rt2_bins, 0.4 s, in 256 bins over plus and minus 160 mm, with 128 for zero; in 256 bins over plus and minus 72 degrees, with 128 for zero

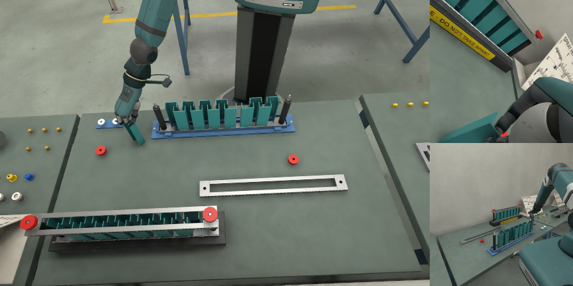R 697 -284 115, 4 -20 -98, 98 -20 8, 0, tips 15 37 124, 16 52 125, 6 44 74. Base. Camera 1047 154 773, -47 -19 -86, -32 95 -4

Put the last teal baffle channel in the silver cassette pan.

0 128 128 137 128 128 128 254 127 129 127 128 128 128 128 129 124 128 128 128
